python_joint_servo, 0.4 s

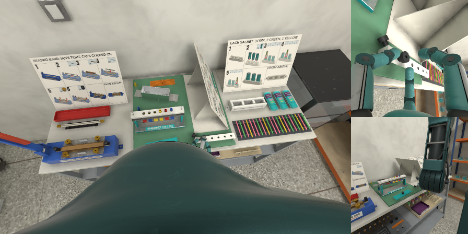R joints 72 -24 107 57 -84 -16, 339 -171 78, 86 -40 -33, -22 -85 47, 39, tips 0 -28 153, 23 13 152, -24 14 153. Torso joints 747. Base. Head -7 62. Camera 94 -8 823, 47 -6 -88, -12 -99 0
arm.servo_j([1.249, -0.426, 1.863, 0.993, -1.474, -0.277])
arm.gripper.move(0.039)
arm.move_thumb(0.000, -0.028, 0.153)
arm.move_index(0.023, 0.013, 0.152)
arm.move_middle(-0.024, 0.014, 0.153)
torso.move(0.747)
base.move(0.000, 0.000, 0.000)
head.move(-0.121, 1.082)

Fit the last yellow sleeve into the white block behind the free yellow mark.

arm.servo_j([1.187, -0.419, 1.945, 0.934, -1.510, -0.330])
arm.move_index(0.024, 0.014, 0.152)
